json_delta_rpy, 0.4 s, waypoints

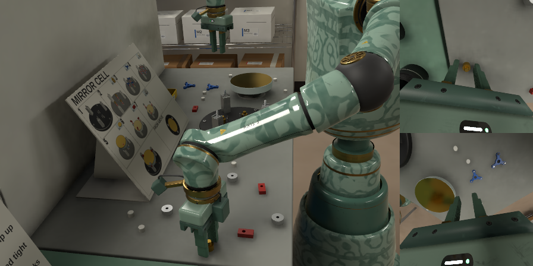R 385 -334 157, 0 0 -100, 72 -70 0, 27. L 491 486 15, -1 0 -100, -50 -87 0, 34. Base. Camera 494 1086 587, -1 -88 -48, -100 5 -8

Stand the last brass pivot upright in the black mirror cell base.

{"right": {"position": {"x": -0.2, "y": -0.1, "z": 0.1}, "rotation": {"roll": 0.0, "pitch": -0.1, "yaw": 0.0}}, "left": {"position": {"x": 0.4, "y": 0.1, "z": -0.5}, "grip": 0.00}}
